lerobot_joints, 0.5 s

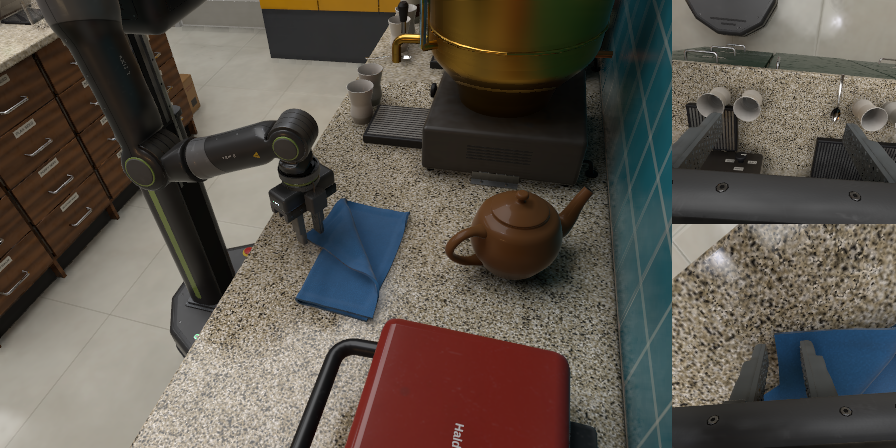R joints 6 6 103 7 -109 32, 423 -260 20, 0 0 -100, 48 88 0, 29. L joints -15 147 142 120 -37 41, 310 322 344, 0 0 -100, 0 100 0, 110. Torso joints 878. Camera 739 -851 654, -30 67 -68, 94 32 -10
{"right_j1.pos": 6.3, "right_j2.pos": 6.4, "right_j3.pos": 103.0, "right_j4.pos": 6.6, "right_j5.pos": -109.0, "right_j6.pos": 31.6, "right_grip.pos": 26, "left_j1.pos": -14.9, "left_j2.pos": 146.7, "left_j3.pos": 142.1, "left_j4.pos": 120.1, "left_j5.pos": -37.0, "left_j6.pos": 41.1, "left_grip.pos": 100, "t1.pos": 877.7}

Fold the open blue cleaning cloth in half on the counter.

{"right_j1.pos": 6.8, "right_j2.pos": 5.1, "right_j3.pos": 101.5, "right_j4.pos": 5.3, "right_j5.pos": -108.1, "right_j6.pos": 31.2, "right_grip.pos": 5, "left_j1.pos": -15.0, "left_j2.pos": 146.8, "left_j3.pos": 142.0, "left_j4.pos": 120.2, "left_j5.pos": -37.0, "left_j6.pos": 40.9, "left_grip.pos": 100, "t1.pos": 877.6}
